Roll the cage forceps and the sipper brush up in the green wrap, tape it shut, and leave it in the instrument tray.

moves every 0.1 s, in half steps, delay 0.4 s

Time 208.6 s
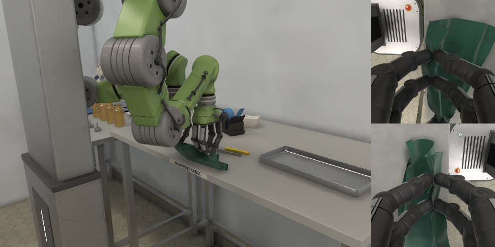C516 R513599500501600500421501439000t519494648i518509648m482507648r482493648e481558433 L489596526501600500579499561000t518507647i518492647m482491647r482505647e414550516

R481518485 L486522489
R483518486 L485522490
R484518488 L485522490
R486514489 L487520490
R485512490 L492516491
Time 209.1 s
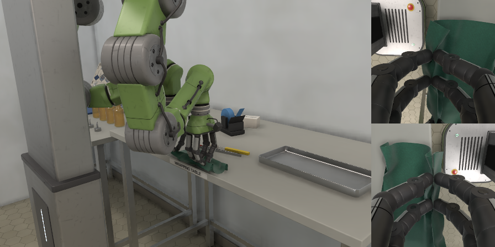C516 R509605496501600500421501439000t519494648i518509648m482507648r482493648e478559428 L485602523501600500579499561000t518507647i518492647m482491647r482505647e410552516

L495510496
L498502499
hold
hold
hold
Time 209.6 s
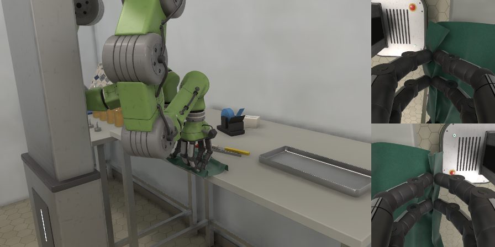C516 R505609493501600500421501439000t519494648i518509648m482507648r482493648e477560423 L483607521501600500579499561000t518507647i518492647m482491647r482505647e406554517

hold
L500500500
R500500500
L500502500
hold
L500500500
hold
Lt500485492i500522488m500523488r500478488
L497500498t500496496i500509494m500510494r500492494
L495498496502502501500t500509498i500494498m500495498r500509498
Lt500513500i500488500m500490500r500514500
L497498500t500514501i500486501m500487501r500516501
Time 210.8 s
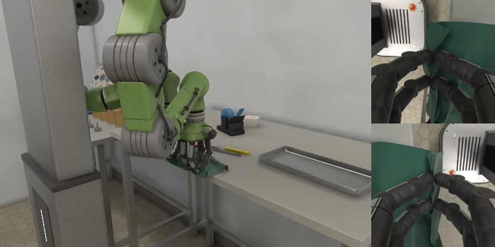C516 R505609493500600500421501439000t519494648i518509648m482507648r482493648e477560423 L483607521501600500579499561000t518507647i518492647m482491647r482505647e406554517

Lt500507501i500491501m500492501r500510501
L499494502t500501500r500503500
L502490501t500499500
L504484501i500501500
L506478502
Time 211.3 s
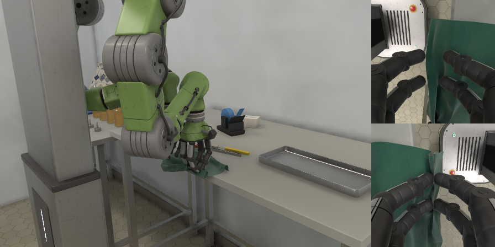C516 R505609493500600500421501439000t519494648i518509648m482507648r482493648e477560423 L482607521500600501579499561025t518521647i518480646m482480647r482520647e406554517

L509478505
L512482507
L515488507
L520492510
L527498514501500498500
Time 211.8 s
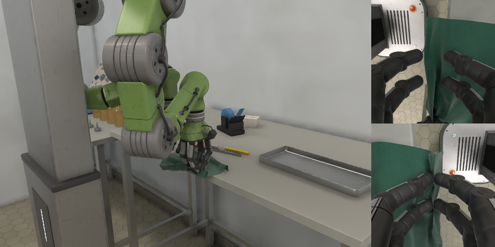C516 R505609493500600500421501439000t519494648i518509648m482507648r482493648e477560423 L483603522501600501579499561024t518520647i518480646m482480647r482520647e407553517

L536500516
L543500516502500497500
L549500518
L552502521502500497500
L555502521502500497500
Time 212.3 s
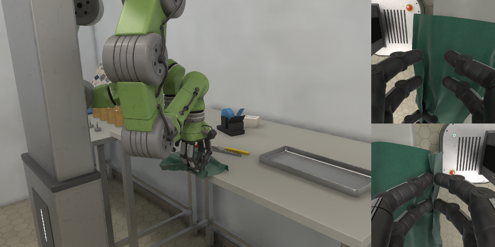C516 R505609493501600500421501439000t519494648i518509648m482507648r482493648e477560423 L489601525501600501579499561023t518520647i518481646m482480647r482520647e414553517

L552504521502500497500
L548502520502500497500
L542502518502500497500
L536500516502500497500
L529504512
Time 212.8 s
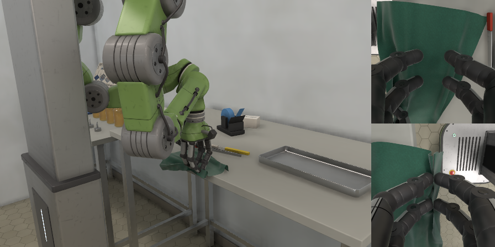C516 R505609493501600500421501439000t519494648i518509648m482507648r482493648e477560423 L502602529503600503579496561023t518520647i518481646m482480647r482520647e424554518

L521506509
L515512507
L513520506
L512526504
L508528503
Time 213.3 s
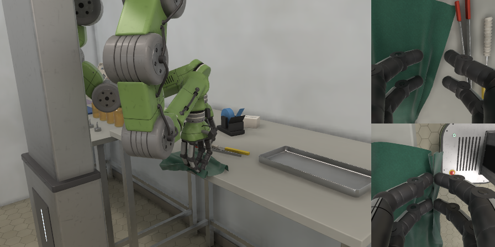C516 R505609493500600500421501439000t519494648i518509648m482507648r482493648e477560423 L512603534504600504579495561023t518520647i518481646m482480647r482520647e434554519

L504524501
hold
hold
hold
hold
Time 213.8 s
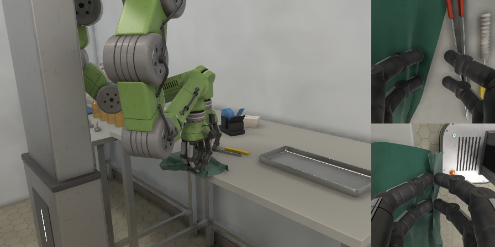C516 R505609493500600500421501439000t519494648i518509648m482507648r482493648e477560423 L515609535504600504579495561023t518520647i518481646m482480647r482520647e437556520

hold
L496498499
hold
hold
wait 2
L498500499
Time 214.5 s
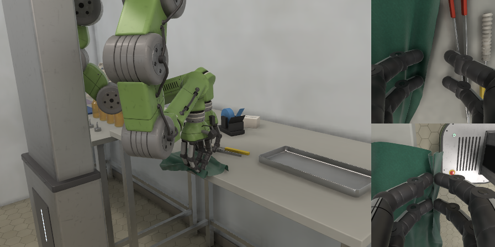C516 R505609493500600500421500439000t519494648i518509648m482507648r482493648e477560423 L515610535504600504579494561023t518520647i518481646m482480647r482520647e437556520

L498502499
L500504500
L500504500
L498504499
L497506500
L498498499
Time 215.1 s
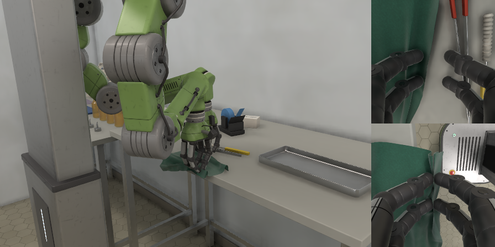C516 R505609493500600500421501439000t519494648i518509648m482507648r482493648e477560423 L515610535504600504579494561023t518520647i518481646m482480647r482520647e437556520

Li500499501
L500500500
L499500502
hold
hold
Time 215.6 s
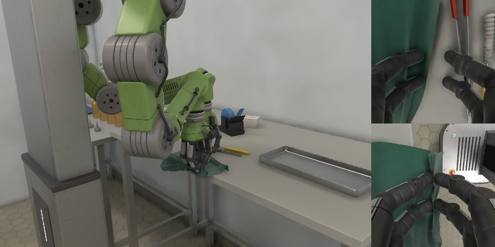C516 R505609493500600500421501439000t519494648i518509648m482507648r482493648e477560423 L515610535504600504579494561023t518520647i518481646m482480646r482520647e437556520

hold
hold
L498504499
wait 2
Li500499500
L499502502
Lm500499501
hold
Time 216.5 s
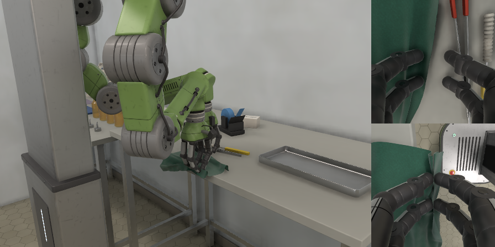C516 R505609493500600500421501439000t519494648i518509648m482507648r482493648e477560423 L515610535504600504579494561023t518520647i518481646m482481646r482520647e437556520

Li500499501
L498502499m500499501
hold
Rt500518490i500474486m500475486r500524486
R497500498t500508494i500486492m500487492r500513492 Li500499500m500498501
Rt500494498i500503498m500504498r500496498
R497498498t500487499i500511499m500513499r500488499
R497498498t500486500i500513500m500515500r500487500
Rt500491501m500511501
R498498499t500498500i500504500r500496500
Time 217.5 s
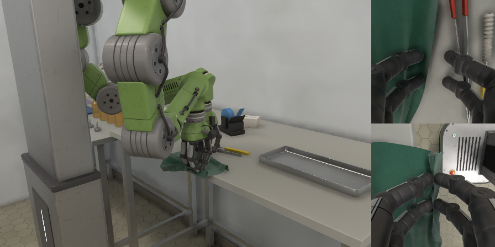C516 R505609493500600500421501439000t519493647i518508647m482507647r482492647e477560422 L515610535504600504579494561023t518520647i518481647m482481647r482520647e437556520

Ri500501500m500501500 Lm500497501
R500494500
R501488498
R503482500
R504476501
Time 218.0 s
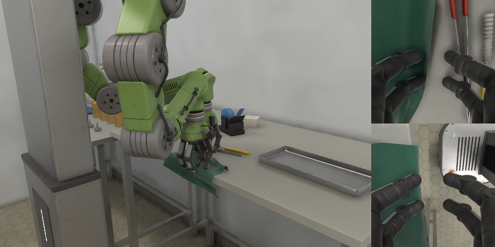C516 R504608492500600500421501439025t519479647i518520646m482520646r482480646e477560422 L515610535504600504579494561024t518520647i518480646m482481647r482520647e437556520

R506474502
R510476500
R514482501
R520490503
R525498507
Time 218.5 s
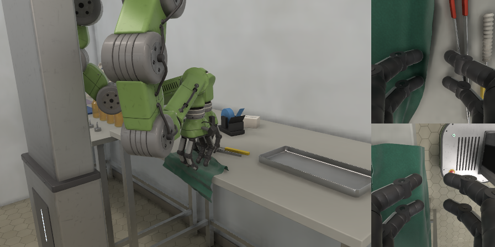C516 R505605493500600500421501439024t519480646i518520646m482520646r482480646e477559423 L515610535504600504579494561024t518520647i518480646m482480647r482520647e437556520

R534502512501500498500
R540502514 Li500499501m500497501
R542502515502500497500
R539502513
R533502513502500497500
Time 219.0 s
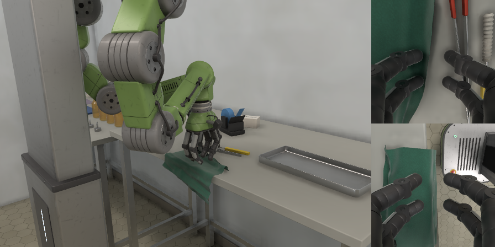C516 R510601493500600500421500439024t519480646i518520646m482520646r482480646e477558426 L515610535504600504579494561024t518520647i518480646m482480647r482520647e437556520

R527504511501500496500
R519510508501500496500 L497502500
R513514503502500497500 Li500499500
R509518502
R506518502502502497500 Lm500497500
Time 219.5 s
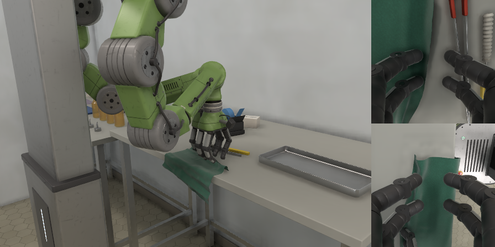C516 R520602497502600502421502439024t519480646i518520646m482520646r482480646e479559433 L515610535504600504579494561024t518520647i518480647m482480647r482520647e437556520

R502510501
hold
Lm500498501
Lm500499501
hold
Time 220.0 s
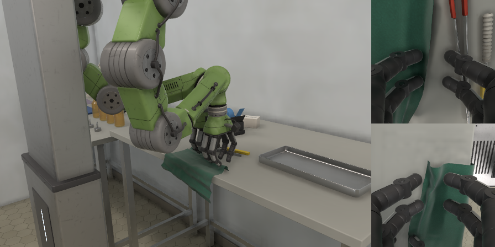C516 R524606498504600503421505439024t519480646i518520646m482520646r482480646e480561434 L515610535504600504579494561024t518520647i518480647m482480647r482520647e437556520

Lm500499501
hold
Lm500500501
Li500500501
R493500505499510502500 L498502499i500501500
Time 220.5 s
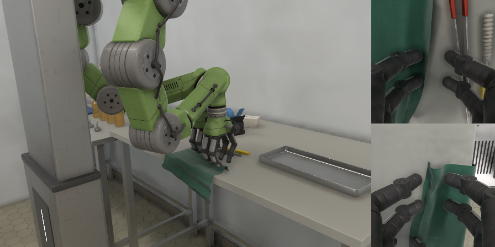C516 R524606498505600504420506440024t519480646i518520646m482520646r482480646e480561434 L515610535504600504579494561024t518520647i518480647m482479647r482520647e437556520

R486500514496524505500
R482502519497532508500
R484502518498530506500
R487502513498524503500
R490502510498516503500
R493504505499508502500 Lm500499500
